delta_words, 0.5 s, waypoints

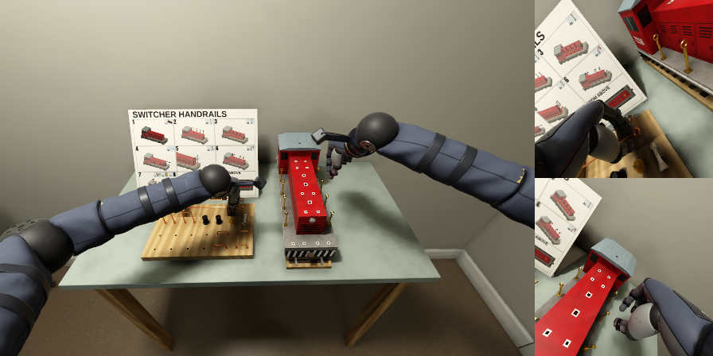R 179 401 494, -5 100 5, -2 -5 100, 4, tips 15 32 125, 16 60 125, 6 43 74, -10 40 66, -21 39 59. L -105 527 481, 0 100 0, 2 0 -100, 13, tips 15 -32 124, 24 -61 125, 6 -61 125, -10 -40 66, -22 -39 60. Base. Camera 1375, 0 65 76, 100 0 0

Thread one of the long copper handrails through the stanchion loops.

R right 0t500500499i500500500m500500499r500500500l500500500 L left 1 down 5 tipaway 0 close 2t500498500i500501500m500502500r500500500l500499500
